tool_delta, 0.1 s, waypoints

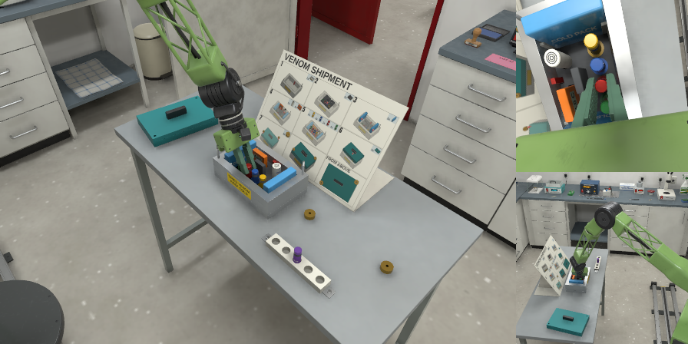R -28 760 811, 29 89 -34, -75 0 -66, 16. Base. Camera 818, -1 68 73, 100 1 0

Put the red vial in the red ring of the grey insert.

R500500501501499500515 B500499500
